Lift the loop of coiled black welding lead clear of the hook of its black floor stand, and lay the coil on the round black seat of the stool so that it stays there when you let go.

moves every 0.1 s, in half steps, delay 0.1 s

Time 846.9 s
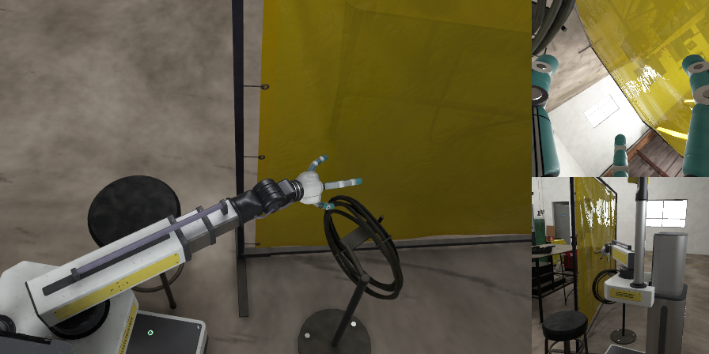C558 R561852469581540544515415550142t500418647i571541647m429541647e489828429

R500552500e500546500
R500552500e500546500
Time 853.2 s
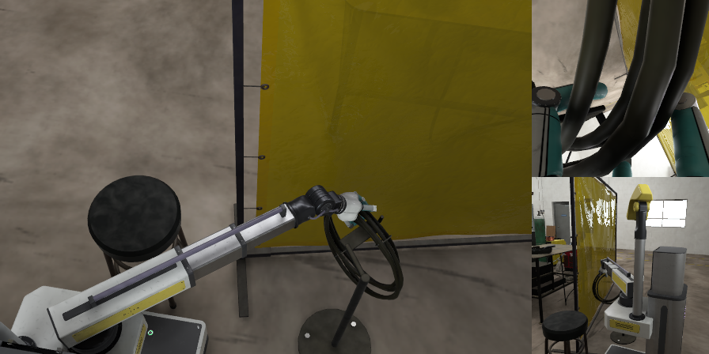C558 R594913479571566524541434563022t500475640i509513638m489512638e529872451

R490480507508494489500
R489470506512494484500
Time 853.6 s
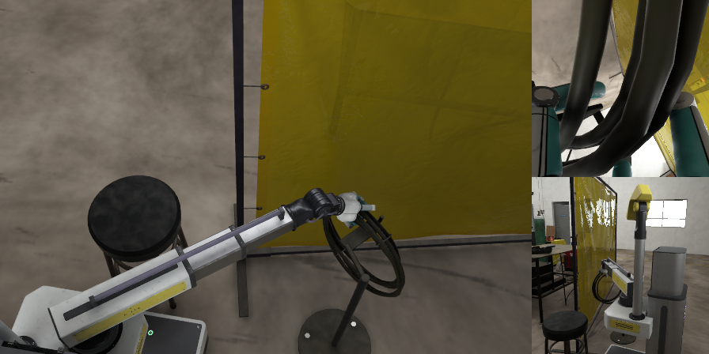C558 R593912479572564528537431563021t500473640i509510638m490511638e526873449

R496450493521486481500
R500446480518486484500i492489494m511489493
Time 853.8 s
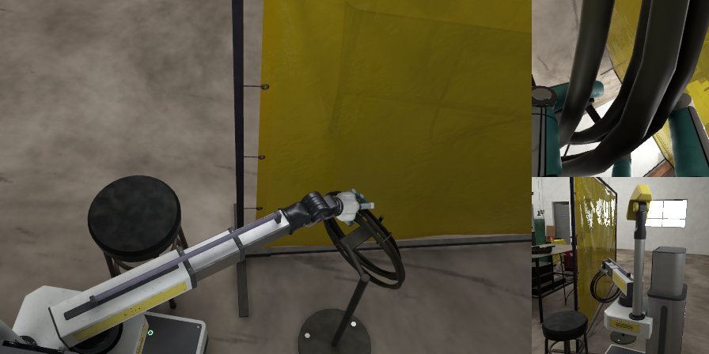C558 R592907481574556537530423556019t500470641i506510637m492509638e524873445

R507448473517488486500e506500448
R512454473517488488500e515506450
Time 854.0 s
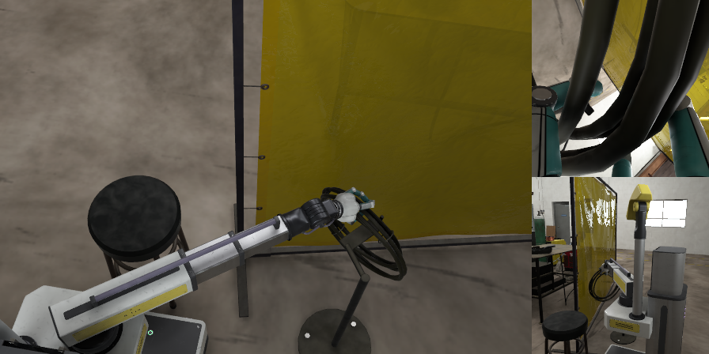C558 R592903480574549546524417551021t500469641i505511637m492510639e524872440

R518464473515488490500e522512451
R518464473517488491500e526510453
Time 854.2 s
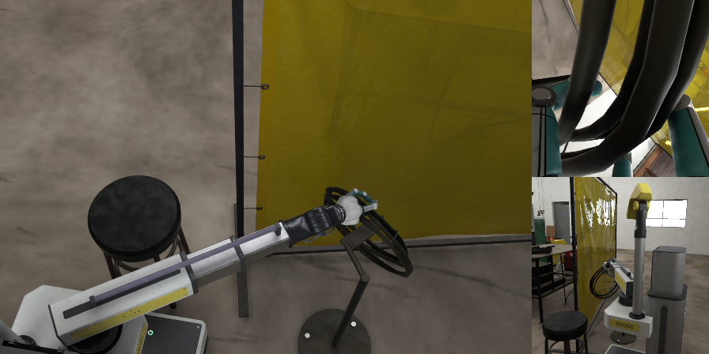C558 R594898478574543552519413545021t500468641i505510637m493510638e525871434

R521460470520490491500e529510453
R529458467521490493500e537510450
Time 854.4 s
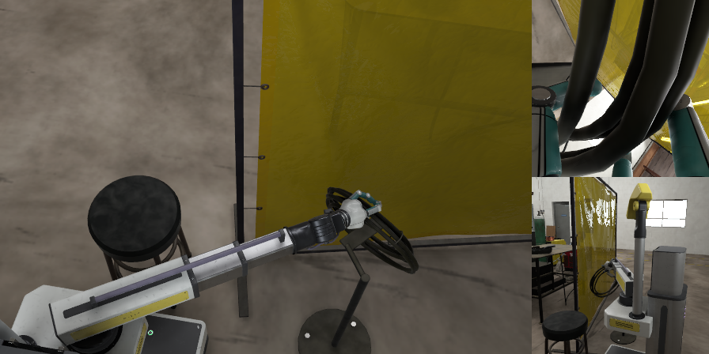C558 R596895475572538558516410540020t500468641i505510637m493510638e528871429

R536454465522488491500e547508448
R545450462525488491500e555508445
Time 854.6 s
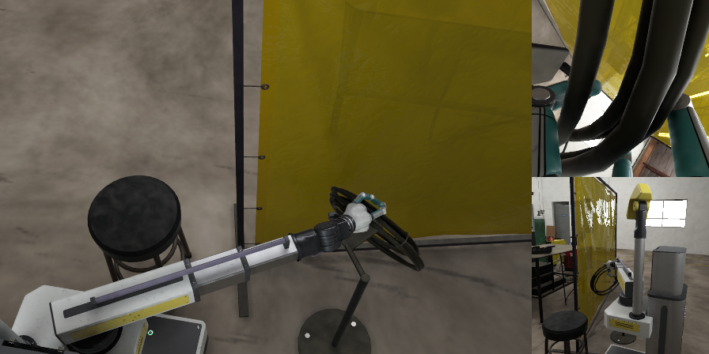C558 R599892472570533563513407533020t500468641i506509637m493510638e532872424

R550448462525490491500e563508446
R554448464524490492500e566506452
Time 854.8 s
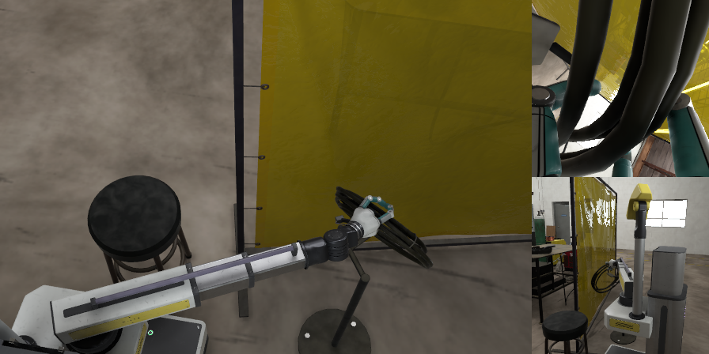C558 R603889470569528567511405528020t500467641i506509637m493510638e538872419

R553450468521492493500e564506459
R548454474518494493500e556508468
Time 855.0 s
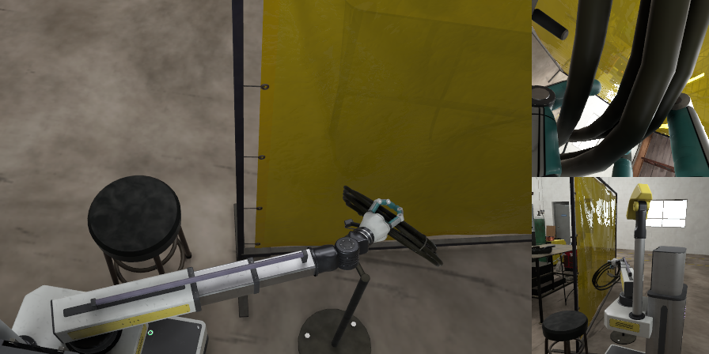C558 R610885465566520572509402520020t500467641i506509637m493509638e545872414

R536460482515496493500e543508478
R525468488513498493500e529510487
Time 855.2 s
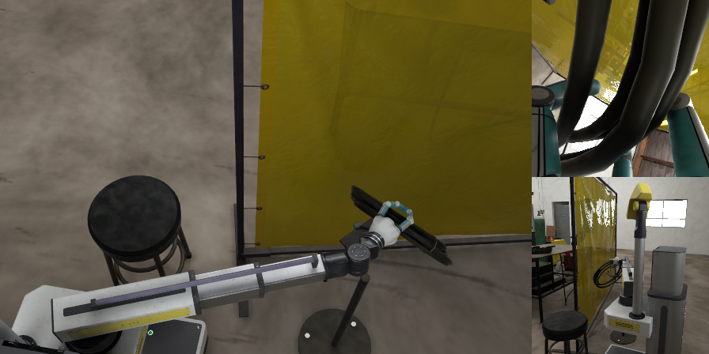C558 R616882462565516575507401515021t500467641i506509637m493509638e551871410

R514472494e518510493
Re508506497
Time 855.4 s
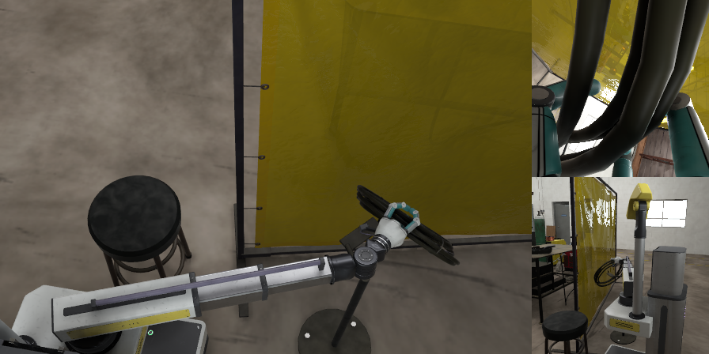C558 R620880461564513575506401513021t500467641i506509637m493509638e555872409

hold
R496480499
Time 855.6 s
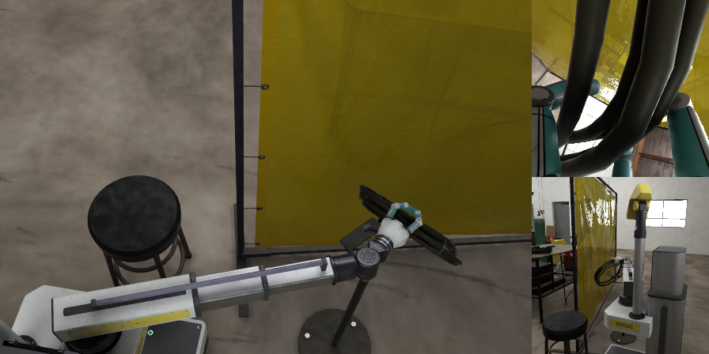C558 R621880461564513576505401512021t500466641i506509637m494509638e556871409

hold
hold
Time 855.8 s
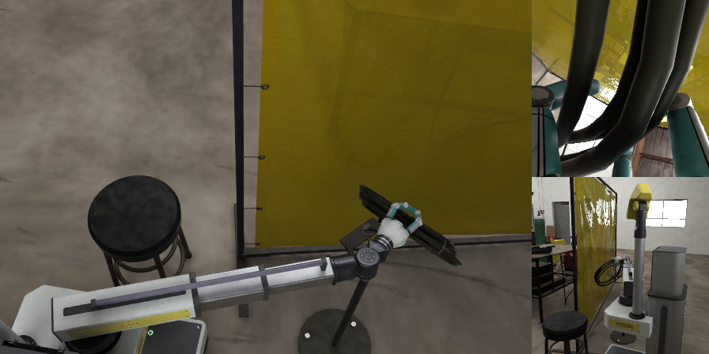C558 R621880461564513575506401512021t500466641i506509637m494509638e556871409

R496474499
R496466499
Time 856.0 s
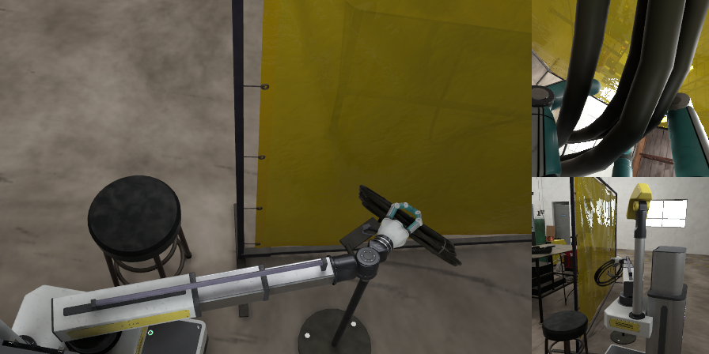C558 R621880461564513575506401512021t500466641i506509637m494509638e556871409

R496458499
R496450499
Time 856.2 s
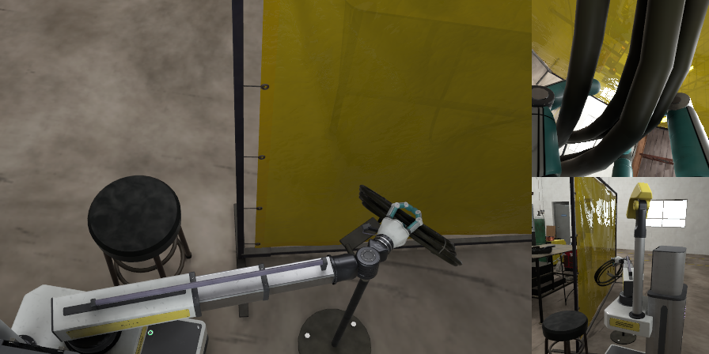C558 R621879461564513575506401513021t500466641i506509637m494509638e556870409

R496442499e500472494
R496434499510498493500e500464497
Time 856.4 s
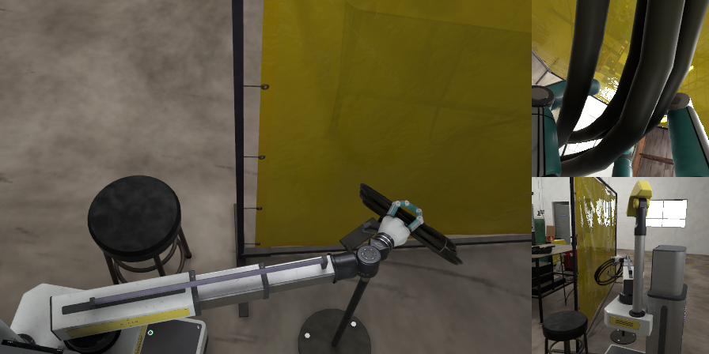C558 R621876461564514575506401513021t500466641i506509637m494509638e556867409

R496426499e500460497
R496420499e499456499
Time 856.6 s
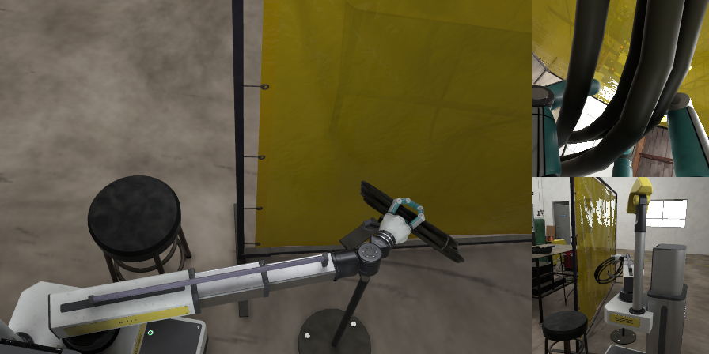C558 R620873461564513576506401512021t500466641i506509637m494509638e556864409

R496418499508500494500e499454499
R496422499e499454499
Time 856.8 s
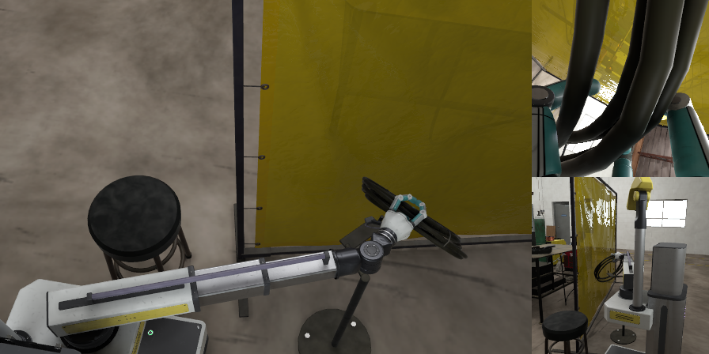C558 R621868461564511576505401511021t500466641i506509637m494509638e556859408

R496426499e499454499
R496426499e499454499
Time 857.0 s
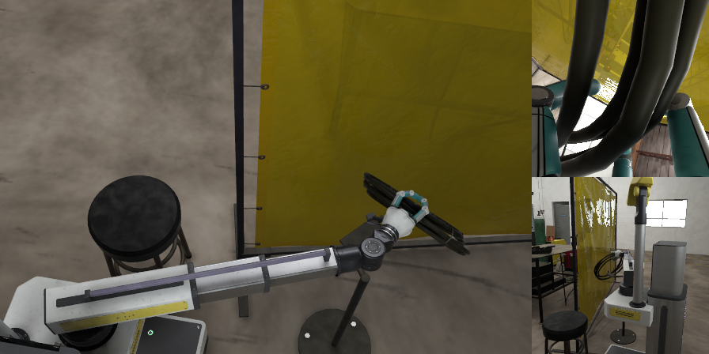C558 R621861461564510576504401510021t500466641i506509637m494509638e556854408

R496426499e500454500
R496426499e500454500
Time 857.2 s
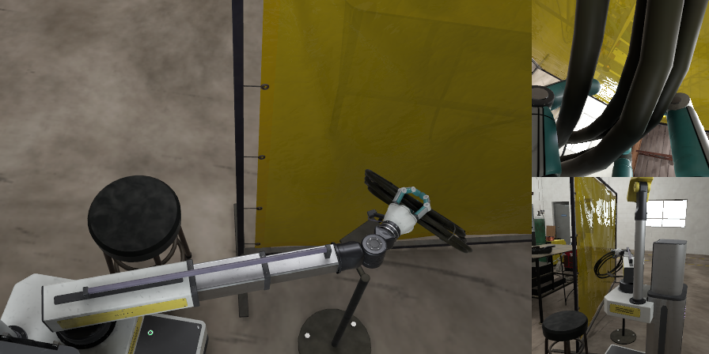C558 R620857461564510576504401510021t500466641i506509637m494509638e556849408

R496426499e500454500
R496426499e500454500
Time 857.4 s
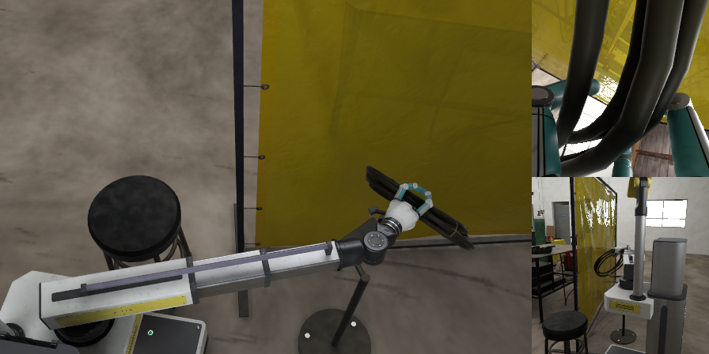C558 R620850461564510576504401510021t500466641i506509637m494509638e556844408

R496426499e500454500
R496426499e500454500
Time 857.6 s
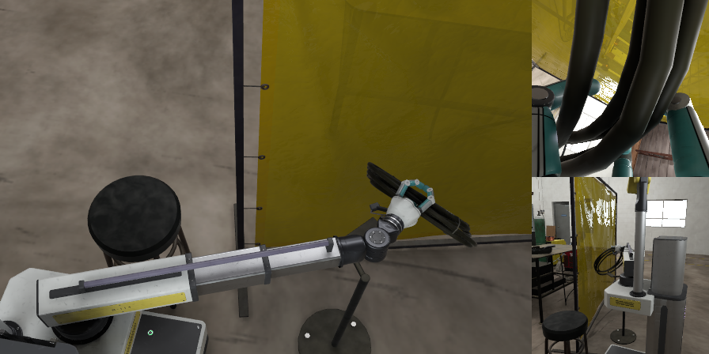C558 R620845461564510576504401510021t500466641i506509637m494509638e556839408

R496426499e500454500
R496426499e500454500
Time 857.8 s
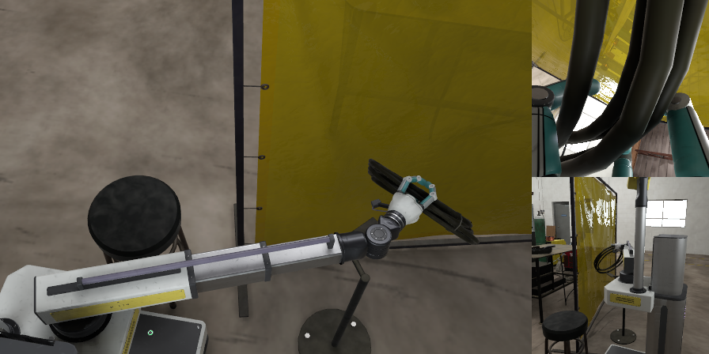C558 R621840461564510576504401510021t500466641i506509637m494509638e556834408

R496428499e500454500
R496428499e500454500
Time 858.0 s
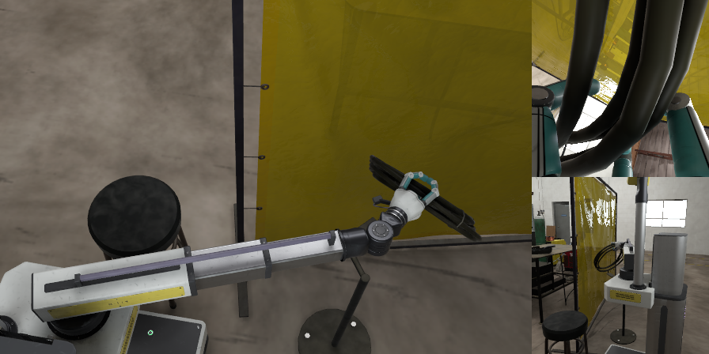C558 R621835461564510576504401510021t500466641i506509637m494509638e556829408

R496426499e500454500
R496426499506500494500e500454500
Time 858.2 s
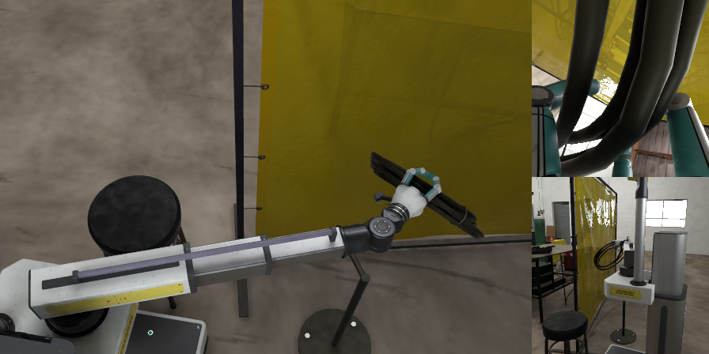C558 R621831461564510576504401510021t500466641i506509637m494509638e556824408

R496426499e500454500
R496428499507500496500e500454500
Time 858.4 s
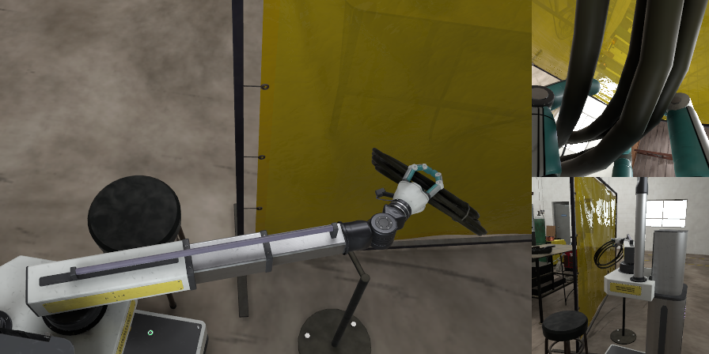C558 R621825461564510576504401510021t500466641i506509637m494509638e556819408

R496428499e500454500
R496428499e500454500
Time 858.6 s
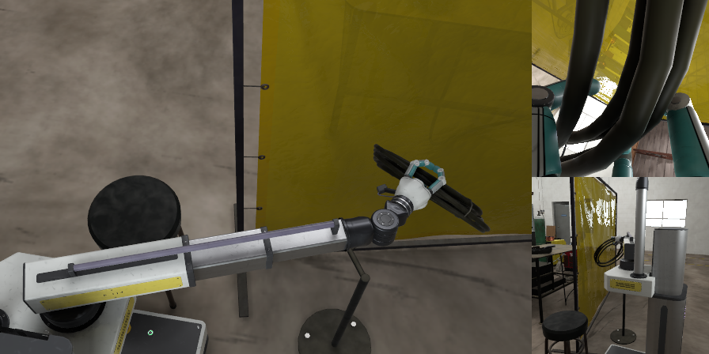C558 R621820461564510576504401510021t500466641i506509637m494509638e556814408

R496428499e499454499
R496428499e499454499
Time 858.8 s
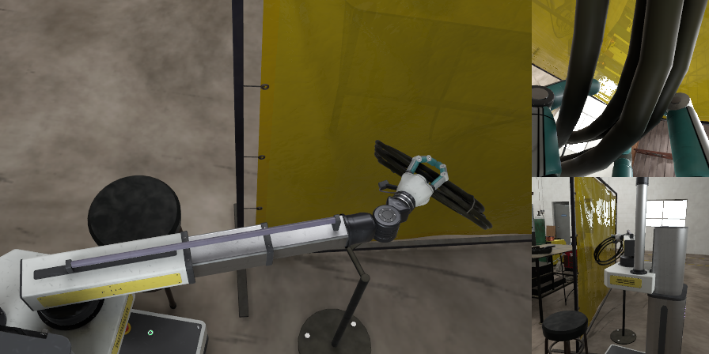C558 R621815461564510576504401510021t500466641i506509637m494509638e556809408

R494434497e499454499
R493442499e497456500
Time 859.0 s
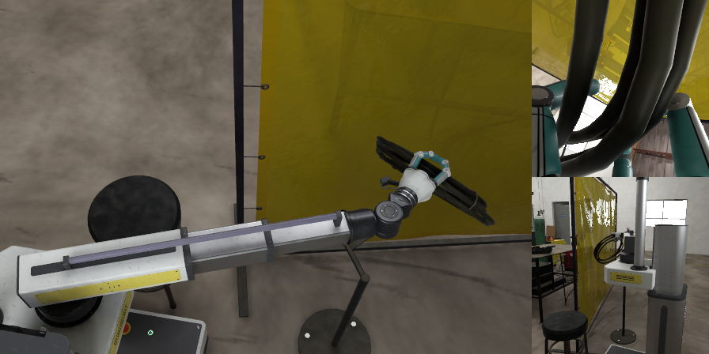C558 R621810461564510576504401510021t500466641i506509637m494509638e556804408

R494452500e500466500
R496462499e500478500
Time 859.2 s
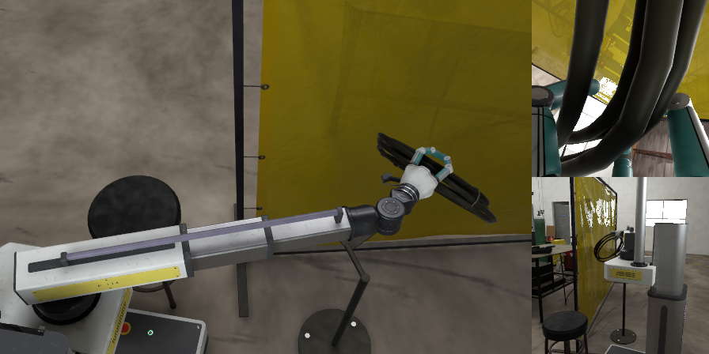C558 R621806461564510576504401510021t500466641i506509637m494509638e556799408

Re500486500
hold
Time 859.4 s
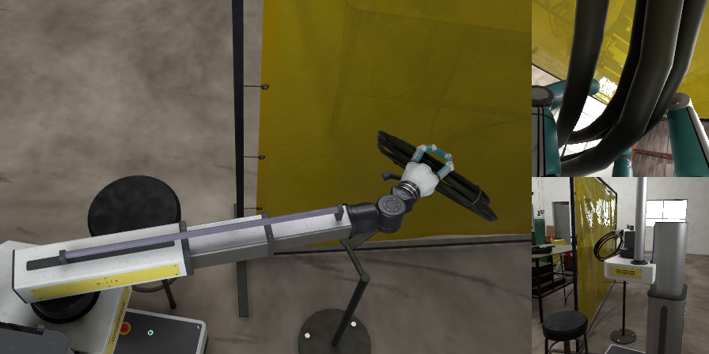C558 R621805461564511576504401510021t500466641i506509637m494509638e556797408

hold
hold
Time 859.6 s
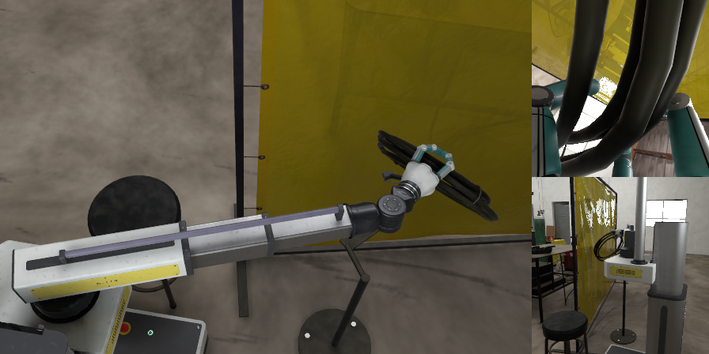C558 R621804461564511576504401510021t500466641i506509637m494509638e556797408

hold
R486478497507498493500
R476480496507494493500
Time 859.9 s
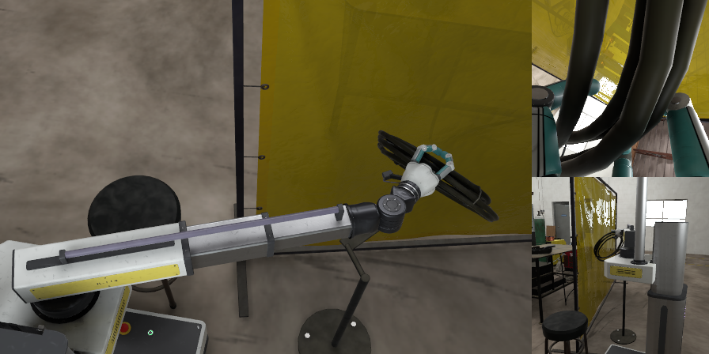C558 R621804461564511576504401510021t500466641i506509637m494509638e556797408

R456484491507490496500e478492482
R439488488504484499500e470490474
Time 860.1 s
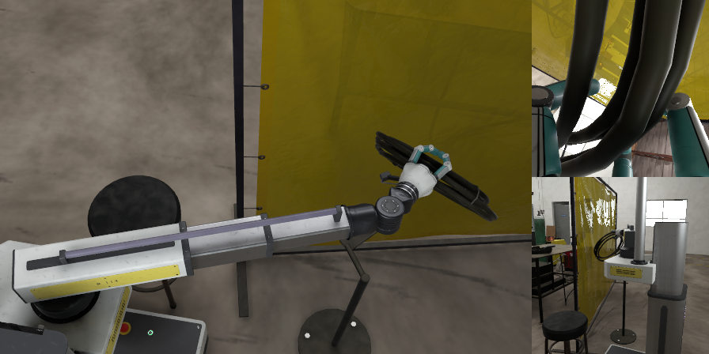C558 R618805461562510578503401511021t500466641i506509637m494509638e555798408

R415492485501478499500e460488467
R399496484500472500500e451490461
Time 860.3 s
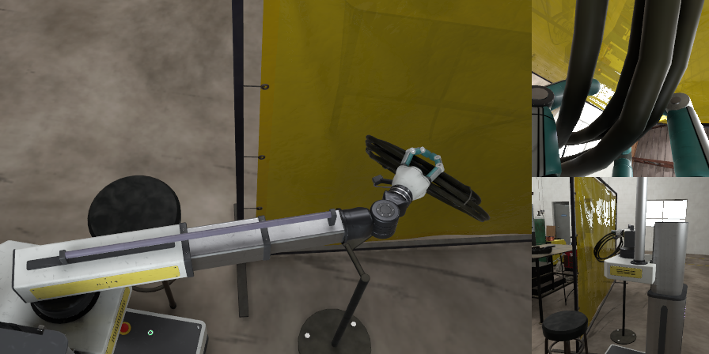C558 R611806459557512581504401512021t500466641i506509637m494509638e552798405

R384500482499468501500e447490460
R377504481499466501500e445490461
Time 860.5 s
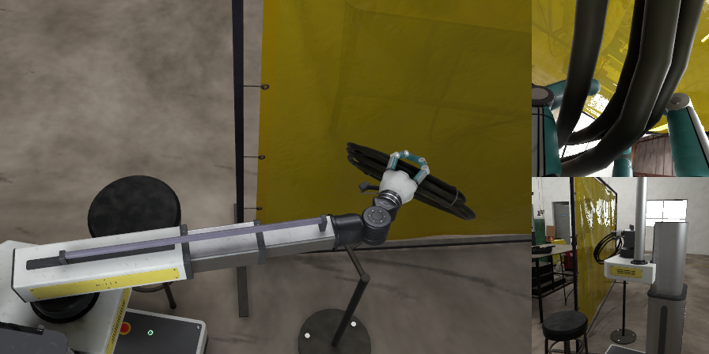C558 R600807458549516586504401516021t500466641i506509637m494509638e546797401

R372506483497464500500e443492464
R372508483494464500500e446492470
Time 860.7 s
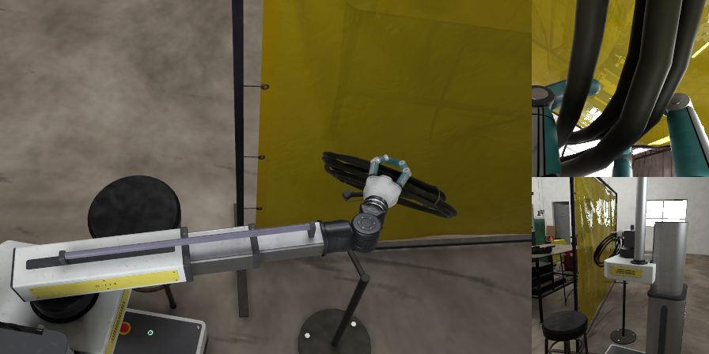C558 R587810456538519591504402519021t500466641i506509637m494509638e540797397

R372508483494464500500e447490474
R374510481494464500500e447492477
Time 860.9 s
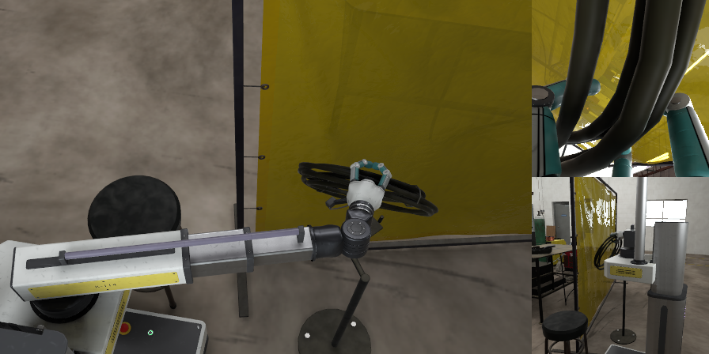C558 R574812455526524594502403524021t500466641i506509637m494509638e534797394

R374512481493464499500e449494481
R375514480492466500500e447492485
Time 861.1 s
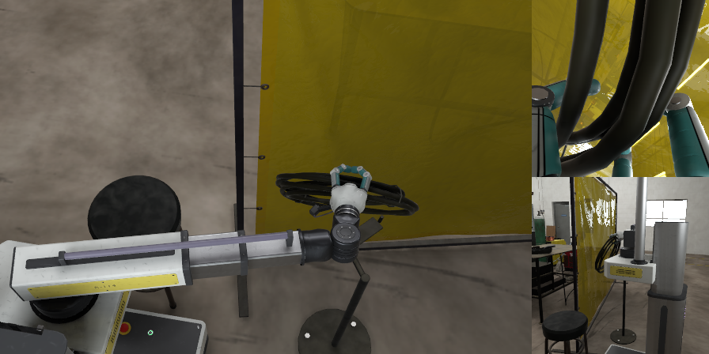C558 R561815453514528595500404528021t500466641i506509637m494509638e528797391

R374516476490466499500e445492488
R374518476490466499500e446494493
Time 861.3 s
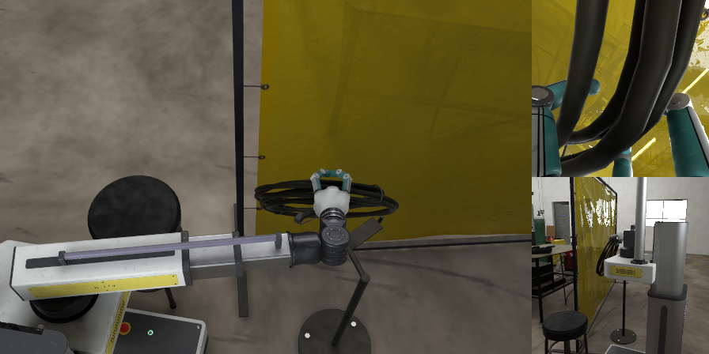C558 R547817451503533594497406533021t500466641i506509637m494509638e522797389

R375518477489464497500e445496497
R377518478489466497500
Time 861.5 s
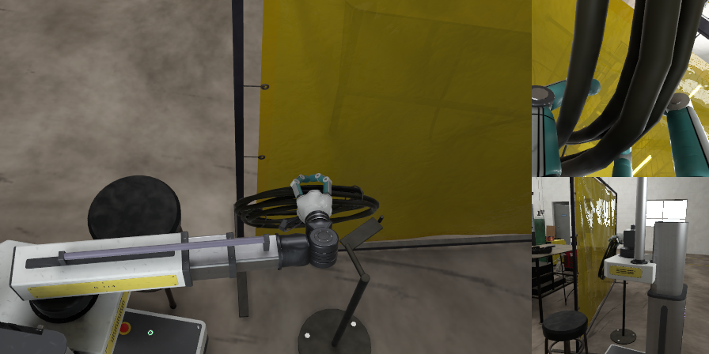C558 R534820448492538592492407537021t500466641i506509637m494509638e515797388

R377520481489464495500
R372522486489464495500
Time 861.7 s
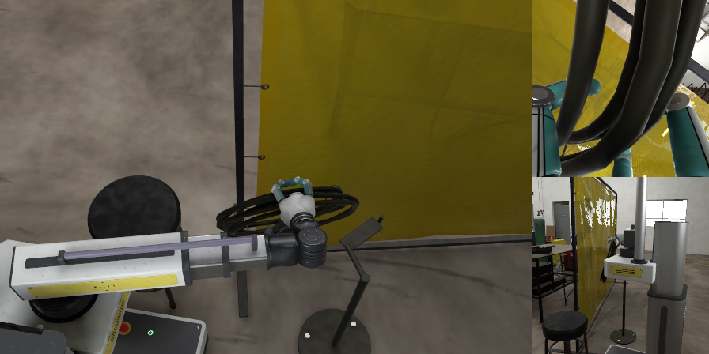C558 R521823446481542589487409540021t500466641i506509637m494509638e509797388

R374520493489464495500
R373520500489464495500
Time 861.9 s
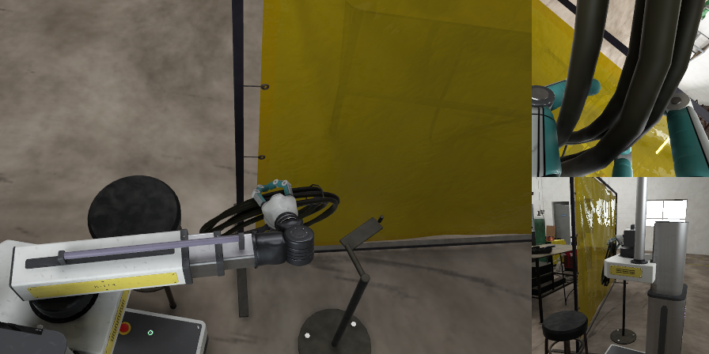C558 R508825444471547584480412542021t500466641i506509637m494509638e502797389

R376518508489462495500
R379518517489462492500
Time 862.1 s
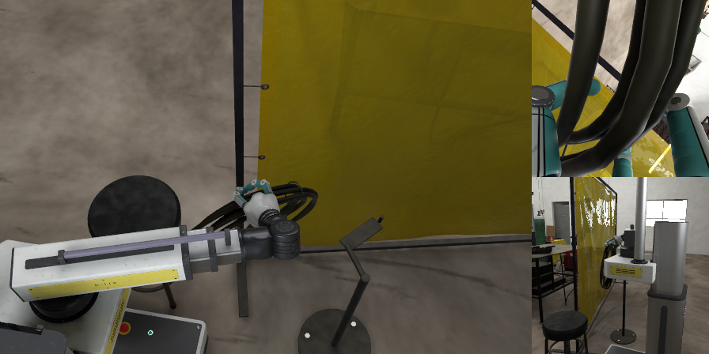C558 R494828445462550577473414543021t500467641i506509637m494509638e494797391

R383514529491462492500
R385512536493462493500
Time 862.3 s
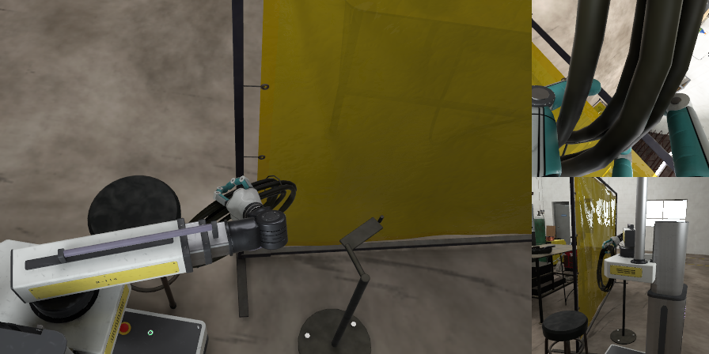C558 R481829447453554570465416542021t500467641i506509637m494509638e487796396

R391512545493462493500
R395510549494464494500e446504582
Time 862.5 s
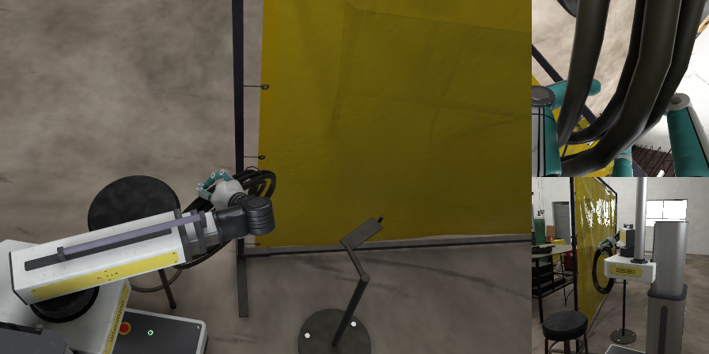C558 R469831451445556562458417538020t500467641i506509637m494509638e480796402

R401506551496466496500e451506583
R408504553497470497500e452508582
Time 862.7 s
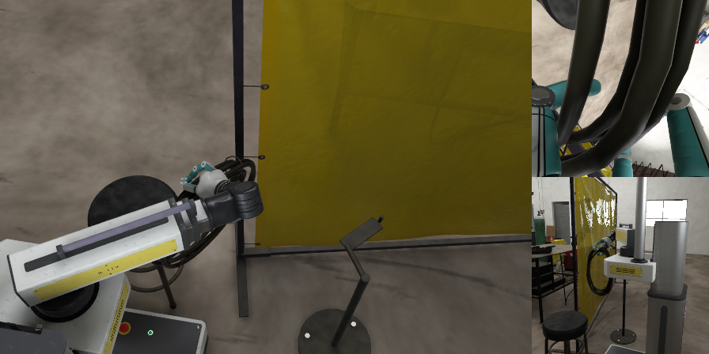C558 R458831456438558554453418534020t500467641i506509637m494510638e474796410

R413500555500472497500e455506582
R416498558501474499500e458508584
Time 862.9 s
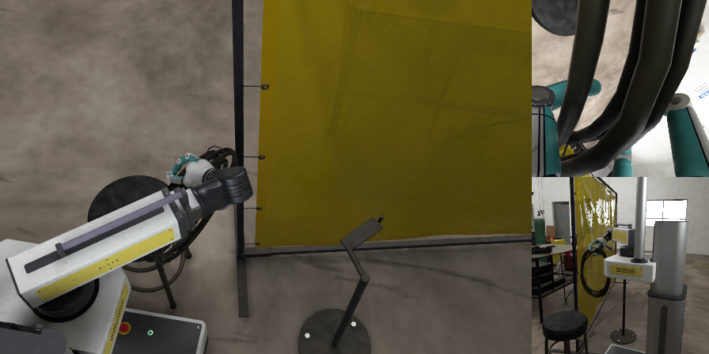C558 R448831462433558546450418529020t500467641i506509637m494510638e468796418

R415492563501474501500e459508586
R415484565503476506500e461508587
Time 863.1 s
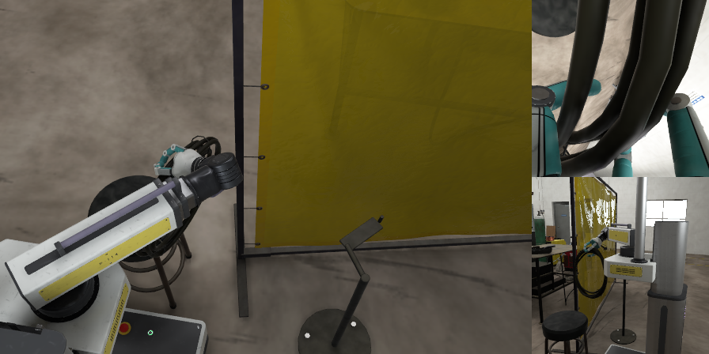C558 R438831468428557540448418523020t500467641i506509637m494510638e463796425

R416472567504480513500e463508581
R421462562507486518500e465512571
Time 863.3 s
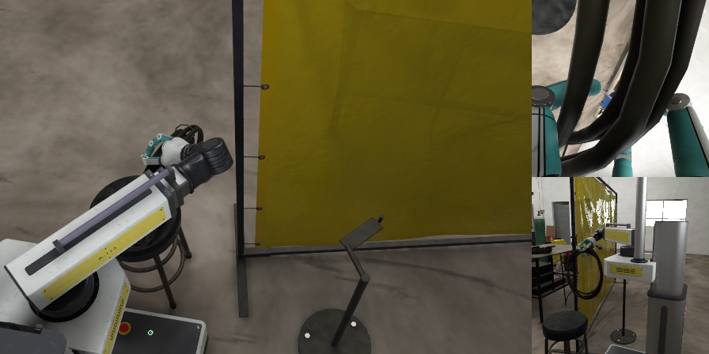C558 R431829473424555536448416519021t500467641i506509637m494510638e459795434

R429448557510494524500e469512553
R437436548512500531500e474512536
